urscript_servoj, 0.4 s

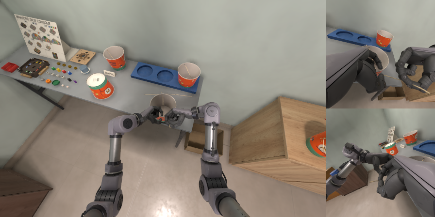R joints 18 -4 102 68 -104 8, 441 -22 1005, -60 63 -49, 72 69 1, 0, tips 15 41 108, 21 49 109, 5 44 65, -12 42 57, -28 40 52. L joints 9 -1 98 -138 72 -163, 496 6 971, -12 -77 -63, -99 6 11, 4, tips 16 -33 109, 22 -60 110, 5 -43 74, -11 -40 66, -27 -38 59. Torso joints 502. Base. Head 0 62. Camera 224 0 1596, 47 0 -88, 0 -100 0
servoj([0.3165, -0.0640, 1.7870, 1.1837, -1.8179, 0.1462]) # right
rq_move(255) # right
set_thumb([0.015, 0.041, 0.108]) # right
set_index([0.021, 0.049, 0.109]) # right
set_middle([0.005, 0.044, 0.065]) # right
set_ring([-0.012, 0.042, 0.057]) # right
set_little([-0.028, 0.040, 0.052]) # right
servoj([0.1581, -0.0188, 1.7188, -2.4095, 1.2600, -2.8489]) # left
rq_move(245) # left
set_thumb([0.016, -0.033, 0.109]) # left
set_index([0.022, -0.060, 0.110]) # left
set_middle([0.005, -0.043, 0.074]) # left
set_ring([-0.011, -0.040, 0.066]) # left
set_little([-0.027, -0.038, 0.059]) # left
set_torso([0.502])
set_base([0.000, 0.000, 0.0000])
set_head([0.0015, 1.0831])

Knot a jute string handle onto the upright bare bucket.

servoj([0.3138, -0.0625, 1.7902, 1.1850, -1.8182, 0.1478]) # right
set_thumb([0.017, 0.045, 0.107]) # right
set_index([0.021, 0.045, 0.107]) # right
set_ring([-0.011, 0.041, 0.058]) # right
set_little([-0.027, 0.040, 0.052]) # right
servoj([0.1282, -0.0391, 1.7384, -2.4458, 1.2260, -2.8393]) # left
rq_move(241) # left
set_thumb([0.016, -0.032, 0.109]) # left
set_index([0.022, -0.061, 0.110]) # left
set_ring([-0.012, -0.040, 0.066]) # left
